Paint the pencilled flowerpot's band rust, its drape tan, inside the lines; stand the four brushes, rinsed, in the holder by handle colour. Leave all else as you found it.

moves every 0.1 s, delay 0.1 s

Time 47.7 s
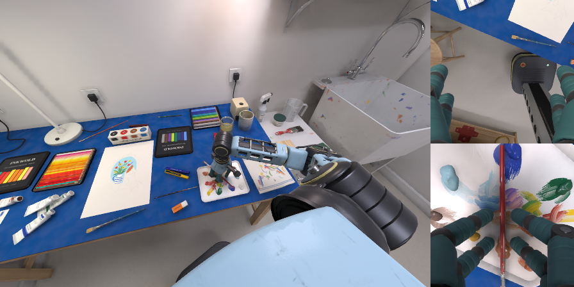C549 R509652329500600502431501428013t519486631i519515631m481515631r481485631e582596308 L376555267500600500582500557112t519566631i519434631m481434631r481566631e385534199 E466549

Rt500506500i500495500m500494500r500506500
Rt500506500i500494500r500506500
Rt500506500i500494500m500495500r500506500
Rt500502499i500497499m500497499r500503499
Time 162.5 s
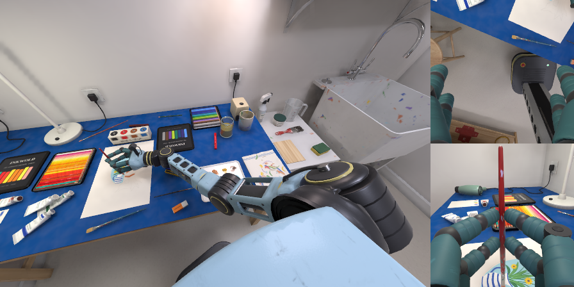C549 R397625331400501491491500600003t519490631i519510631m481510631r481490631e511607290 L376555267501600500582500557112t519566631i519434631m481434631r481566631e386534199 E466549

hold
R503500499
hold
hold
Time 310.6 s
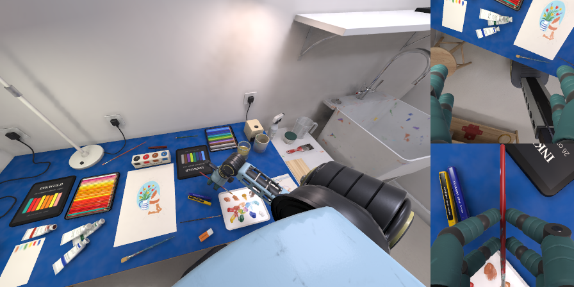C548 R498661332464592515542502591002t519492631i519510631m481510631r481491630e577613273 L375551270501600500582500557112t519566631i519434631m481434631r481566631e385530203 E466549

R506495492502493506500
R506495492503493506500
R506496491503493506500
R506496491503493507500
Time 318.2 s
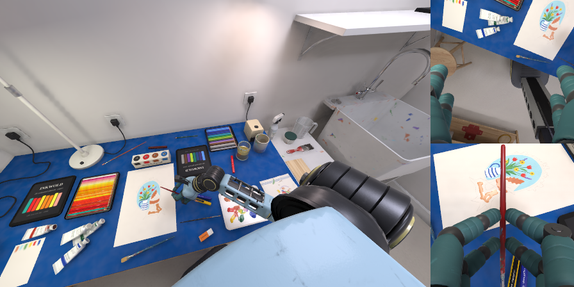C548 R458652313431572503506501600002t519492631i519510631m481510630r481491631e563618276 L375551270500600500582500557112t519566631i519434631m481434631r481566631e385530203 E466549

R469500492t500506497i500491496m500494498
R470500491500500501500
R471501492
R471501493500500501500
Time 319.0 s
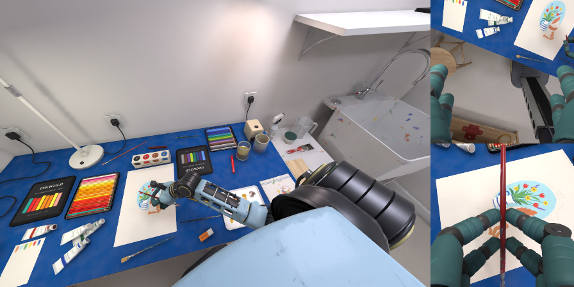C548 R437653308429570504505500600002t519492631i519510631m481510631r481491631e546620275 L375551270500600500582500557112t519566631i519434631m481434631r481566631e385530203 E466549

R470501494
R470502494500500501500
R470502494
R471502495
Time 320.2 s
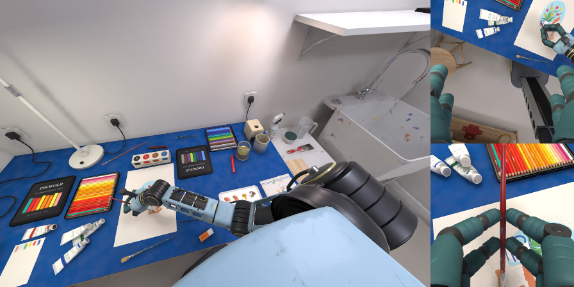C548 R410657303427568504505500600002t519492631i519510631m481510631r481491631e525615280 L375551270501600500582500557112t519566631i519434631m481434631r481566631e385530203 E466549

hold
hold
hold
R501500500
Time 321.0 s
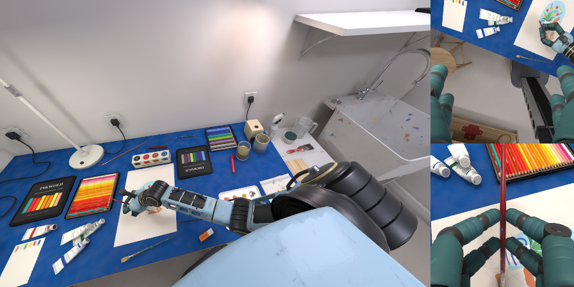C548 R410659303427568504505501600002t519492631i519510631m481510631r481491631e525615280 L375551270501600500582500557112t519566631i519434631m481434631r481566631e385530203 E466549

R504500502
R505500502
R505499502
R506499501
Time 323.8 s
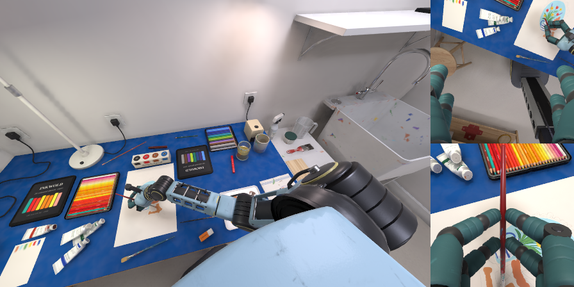C548 R413659308427568504505501600002t519492631i519510631m481510631r481491631e527615283 L375551270501600500582500557112t519566631i519434631m481434631r481566631e385530203 E466549

R505500498
R505500498
R505499497
R504499497
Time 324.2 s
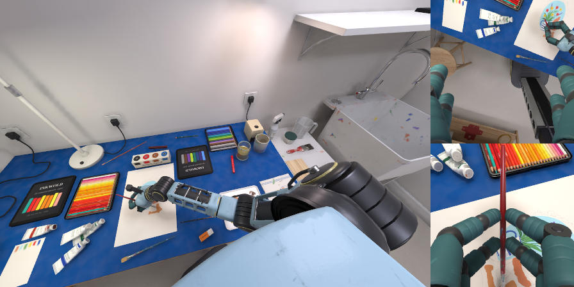C548 R414659307427568504505501600002t519492631i519510631m481510631r481491631e528616283 L375551270501600500582500557112t519566631i519434631m481434631r481566631e385530203 E466549

R504500497
R504500498
R505499498
R505499499
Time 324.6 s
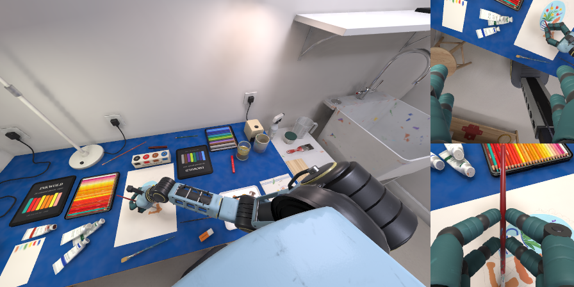C548 R415659307427568504505500600002t519492631i519510631m481510631r481491631e529616282 L375551270501600500582500557112t519566631i519434631m481434631r481566631e385530203 E466549

R505499499
R505500500
R505500500
R505500501t500504498m500493497r500505498
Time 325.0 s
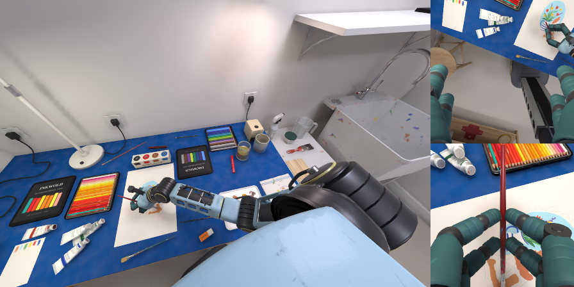C548 R416659307427568504505500600002t519492631i519510631m481510631r481491631e531617282 L375551270501600500582500557112t519566631i519434631m481434631r481566631e385530203 E466549

R505499501
R505499502
R505498502
R505499501
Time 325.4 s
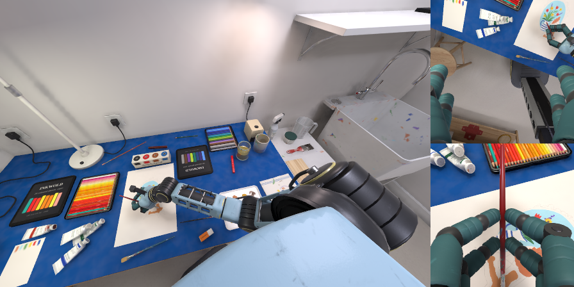C548 R418659307427568504505501600002t519491631i519510631m481510630r481491631e532617282 L375551270501600500582500557112t519566631i519434631m481434631r481566631e385530203 E466549

R505499501
R503499500
R500499500
R497499500
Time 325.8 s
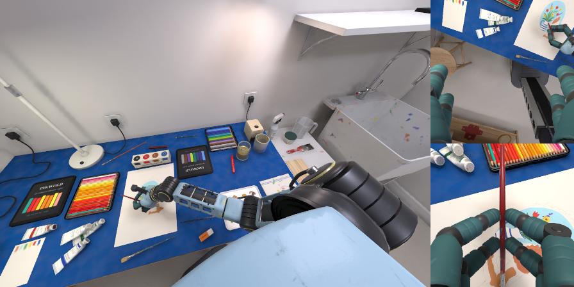C548 R419659307427568504505501600002t519491631i519510631m481510630r481491631e533617282 L375551270501600500582500557112t519566631i519434631m481434631r481566631e385530203 E466549

R496499500
R496499500
R496500501
R496500501
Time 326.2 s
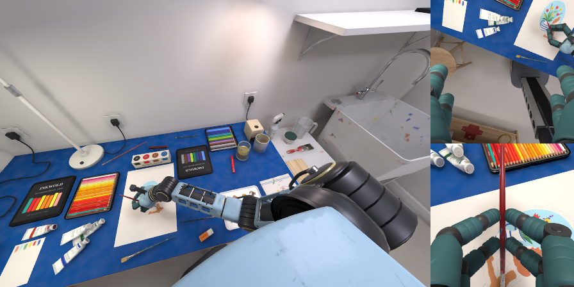C548 R417659307427568504505501600002t519491631i519510631m481510630r481491631e531617282 L375551270501600500582500557112t519566631i519434631m481434631r481566631e385530203 E466549

R496500501
R497500501
R497499502
R498499503
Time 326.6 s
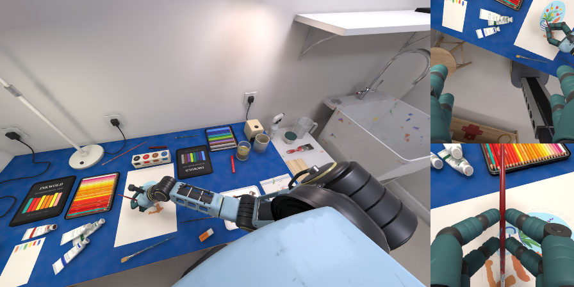C548 R415659308427568504505501600002t519491631i519510631m481510630r481491631e529616283 L375551270501600500582500557112t519566631i519434631m481434631r481566631e385530203 E466549

R498499503
R498499503
R498499503
R498500503
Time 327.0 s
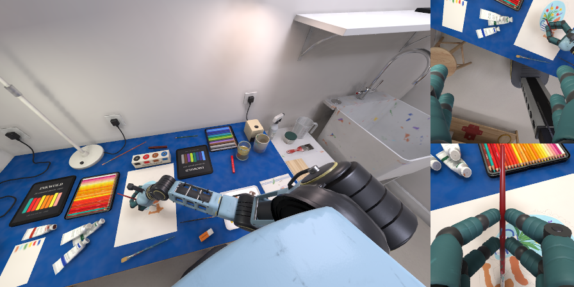C548 R414659309427568504505500600002t519491631i519510631m481510630r481490631e528616284 L375551270501600500582500557112t519566631i519434631m481434631r481566631e385530203 E466549

R498500503
R498500503
R498499503
R499499503
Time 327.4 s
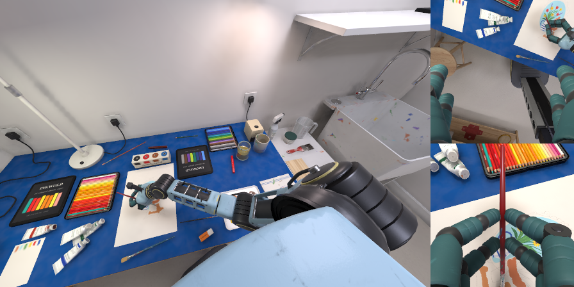C548 R413659310427568504505501600002t519491631i519510631m481510630r481490631e527615284 L375551270501600500582500557112t519566631i519434631m481434631r481566631e385530203 E466549

R499499503
R499499503
R499498504
R499498504
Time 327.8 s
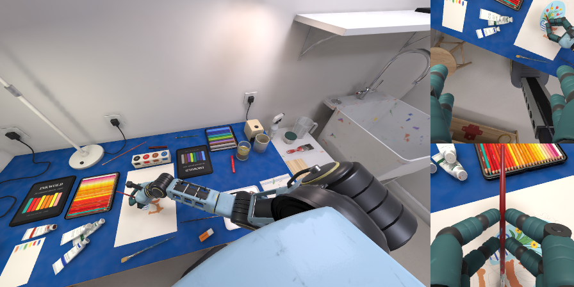C548 R412659311427568504505501600002t519491631i519510631m481510630r481490631e526615285 L375551270501600500582500557112t519566631i519434631m481434631r481566631e385530203 E466549

R500498504
R500499504
R500499504
R499499504
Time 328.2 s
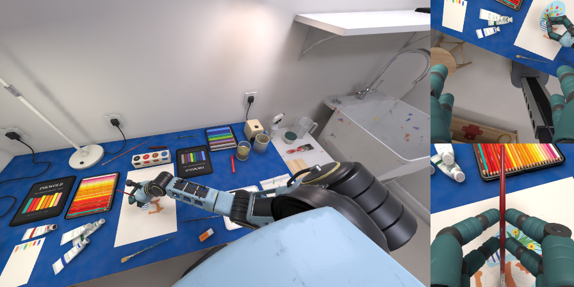C548 R412659313427568504505501600002t519491631i519510631m481510630r481490631e525614286 L375551270501600500582500557112t519566631i519434631m481434631r481566631e385530203 E466549

R499499504
R499499502
R499499499
R499499497
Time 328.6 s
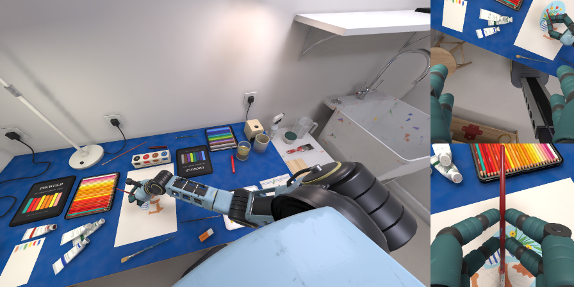C548 R411659314427568504505501600002t519491631i519510631m481510630r481490631e524614287 L375551270501600500582500557112t519566631i519434631m481434631r481566631e385530203 E466549

R499500497
R498500498
R498500498
R498499498
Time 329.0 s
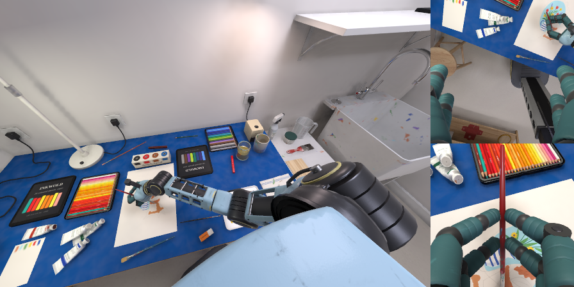C548 R410659313427568504505501600002t519491631i519510631m481510630r481490631e523613286 L375551270501600500582500557112t519566631i519434631m481434631r481566631e385530203 E466549

R498498498
R498498498
R497499497
R497500497
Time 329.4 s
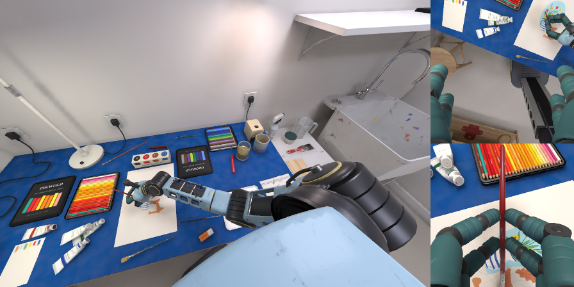C548 R409659313427568504505500600002t519491631i519510631m481510630r481490631e522613286 L375551270501600500582500557112t519566631i519434631m481434631r481566631e385530203 E466549

R497500498
hold
hold
hold
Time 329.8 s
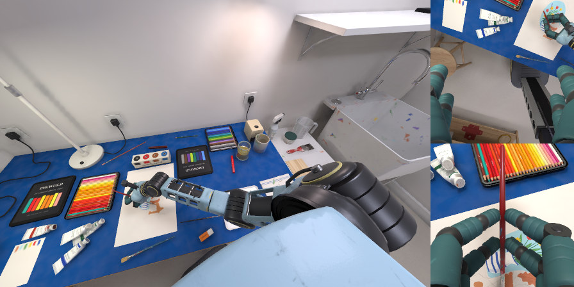C548 R408659312427568504505501600002t519491631i519510631m481510630r481490631e521613286 L375551270501600500582500557112t519566631i519434631m481434631r481566631e385530203 E466549

hold
R503499498
R504500497
R504500496
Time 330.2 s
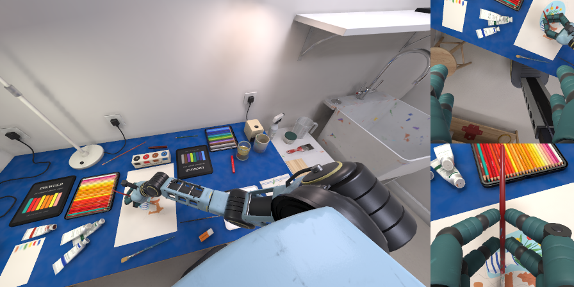C548 R408659312427568504505501600002t519491631i519510631m481510630r481490631e521613286 L375551270501600500582500557112t519566631i519434631m481434631r481566631e385530203 E466549

R504500496
R504500496t500504499r500507498
R504500496
R504499496
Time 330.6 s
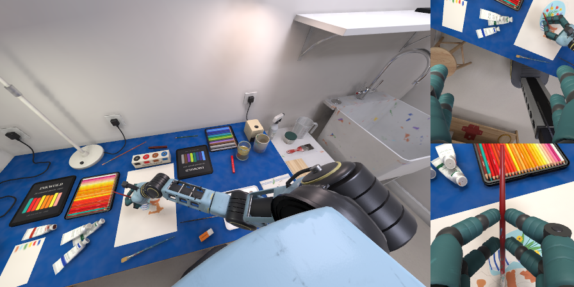C548 R409659311427568504505500600003t519491631i519509631m481510630r481491631e522613285 L375551270501600500582500557112t519566631i519434631m481434631r481566631e385530203 E466549

R504499495
R504499495
R503500495
R502499495
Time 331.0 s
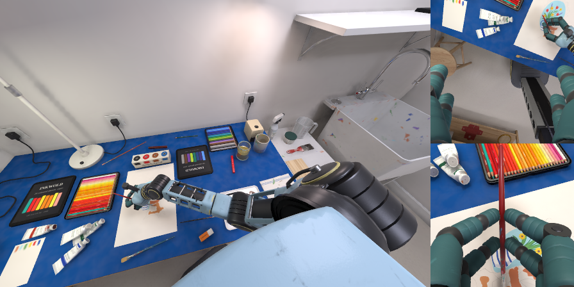C548 R410659309427568504505501600003t519491632i519509631m481510630r481491631e524614284 L375551270501600500582500557112t519566631i519434631m481434631r481566631e385530203 E466549

R502499495
R502500495
R502500495
R501500495e501500501
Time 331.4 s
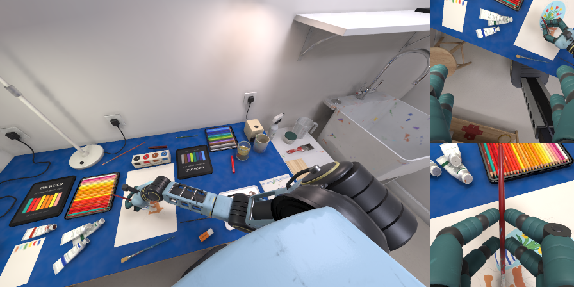C548 R410659308427568504505500600003t519491632i519509631m481510630r481491631e524615283 L375551270501600500582500557112t519566631i519434631m481434631r481566631e385530203 E466549

R501499495
R501499495
R500498495
R499499495
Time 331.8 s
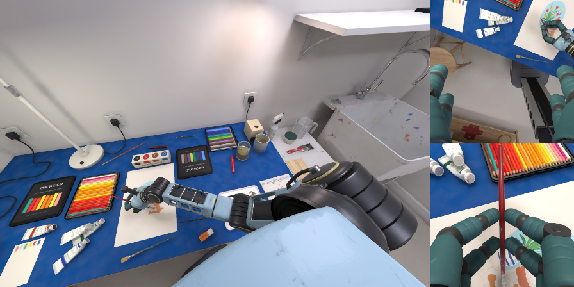C548 R410659306427568504505501600003t519491632i519509631m481510630r481491631e524615283 L375551270501600500582500557112t519566631i519434631m481434631r481566631e385530203 E466549

R498499495
R498500496
R498500497
R498499499
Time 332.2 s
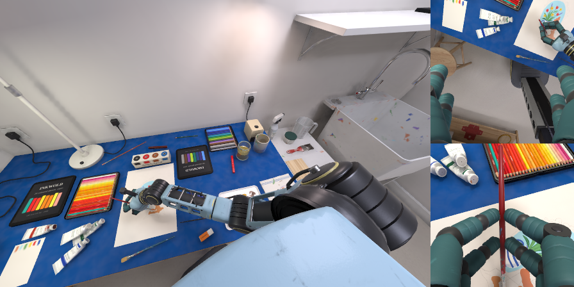C548 R409659305427568504505500600003t519491632i519509631m481510630r481491631e524615282 L375551270501600500582500557112t519566631i519434631m481434631r481566631e385530203 E466549

R498499499e497497506
R497499499
R497499500e497496510
R497499500
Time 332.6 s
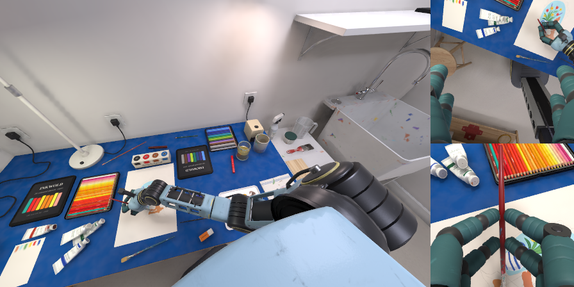C548 R408659304427568504505500600003t519491632i519509631m481510630r481491631e523614283 L375551270501600500582500557112t519566631i519434631m481434631r481566631e385530203 E466549

R497499500t500506498i500493498m500495498r500507497
R497500499
R497499499
R496499499
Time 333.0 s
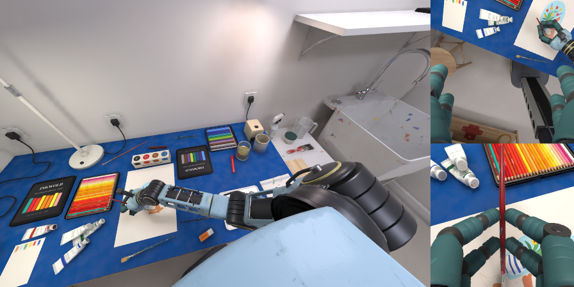C548 R406659304427568504505501600002t519491631i519510631m481510630r481491631e521613284 L375551270501600500582500557112t519566631i519434631m481434631r481566631e385530203 E466549

R496499499t500505498i500491496m500494498r500507497e495496506
R497499499
R497499499e497496509
R497499501
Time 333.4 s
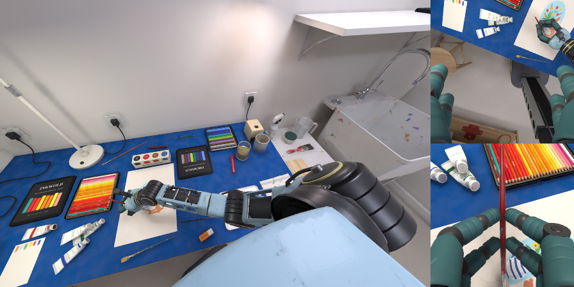C548 R405659304427568504505501600002t519491631i519510631m481510630r481491631e520612286 L375551270501600500582500557112t519566631i519434631m481434631r481566631e385530203 E466549

R497499501
R498499502
R498499502
R499499503
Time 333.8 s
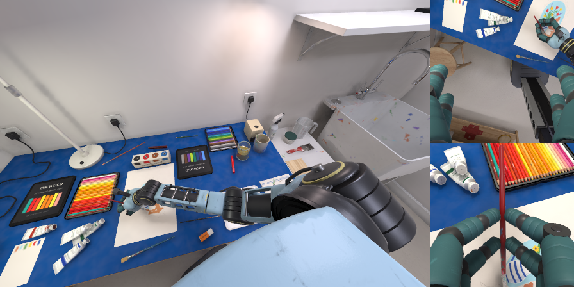C548 R403659304427568504505500600002t519491631i519510631m481510630r481491631e519611287 L375551270501600500582500557112t519566631i519434631m481434631r481566631e385530203 E466549

R500499504
R500499505
R501499504
hold
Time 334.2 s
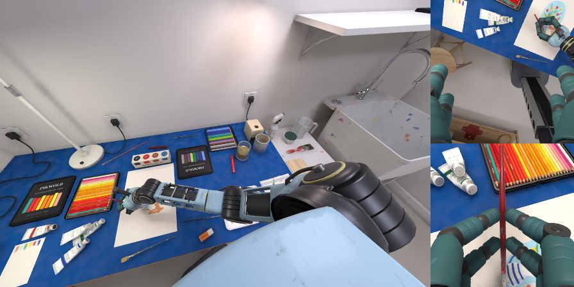C548 R403659306427568504505501600002t519491631i519510631m481510630r481491631e518611288 L375551270501600500582500557112t519566631i519434631m481434631r481566631e385530203 E466549

R501499498
R501499496
R501499495
R501499495
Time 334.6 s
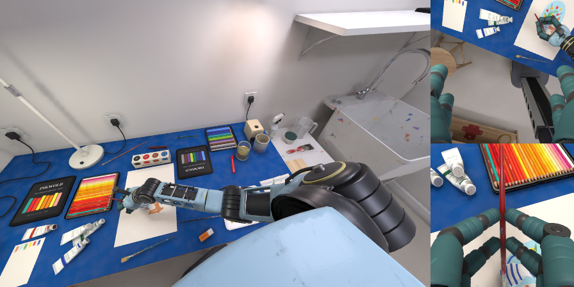C548 R403659305427568504505501600002t519491631i519510631m481511631r481491631e518611288 L375551270501600500582500557112t519566631i519434631m481434631r481566631e385530203 E466549

R500499495
R499499495
R499499495
R499499495e497498502
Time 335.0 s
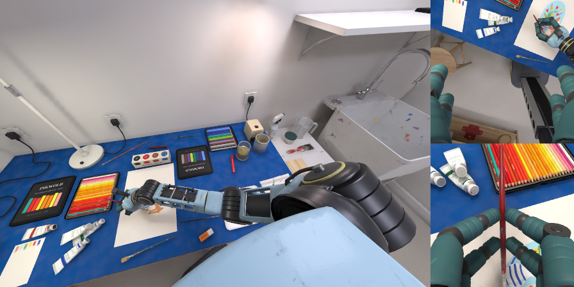C548 R402659304427568504505501600002t519491631i519510631m481511631r481491631e518611287 L375551270501600500582500557112t519566631i519434631m481434631r481566631e385530203 E466549

R499499496
R499499496e497496506
R499499497
hold
